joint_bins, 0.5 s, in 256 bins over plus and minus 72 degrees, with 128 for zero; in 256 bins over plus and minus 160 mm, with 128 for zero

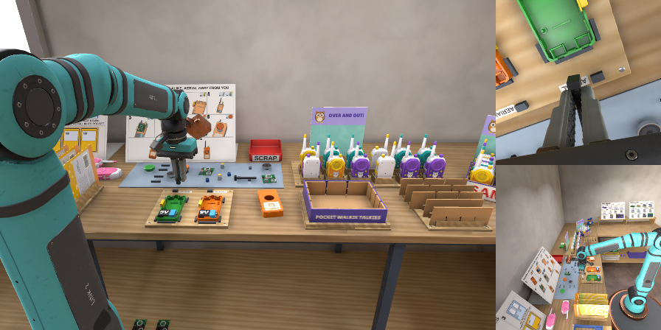R joints -50 -8 118 -1 70 5, 380 381 61, 1 -1 -100, -72 70 -1, 9. Base. Camera 97 -479 523, 47 77 -43, 85 -53 -2

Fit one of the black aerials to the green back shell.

125 126 133 128 125 120 0 128 128 128
